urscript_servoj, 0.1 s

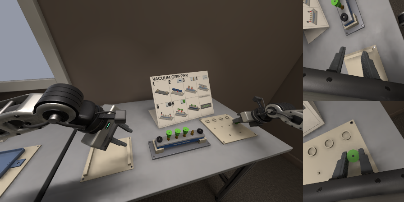R joints 49 78 -56 75 -98 44 2, 526 -564 35, 61 -6 -79, -10 -100 0, 23. L joints 83 46 -73 131 -101 74 -36, 377 51 154, 29 -44 -85, -79 40 -48, 36. Torso joints 396. Base. Camera 130 -11 434, 86 -10 -50, -11 -99 0
servoj([0.8554, 1.3560, -0.9839, 1.3171, -1.7034, 0.7666, 0.0322]) # right
rq_move(201) # right
servoj([1.4486, 0.7981, -1.2725, 2.2791, -1.7567, 1.2890, -0.6228]) # left
rq_move(171) # left
set_torso([0.396])
set_base([0.000, 0.000, 0.0000])

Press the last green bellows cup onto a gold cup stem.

servoj([0.8523, 1.3972, -0.9703, 1.4135, -1.6520, 0.7868, -0.0288]) # right
rq_move(255) # right
set_base([0.000, 0.000, 0.0002])
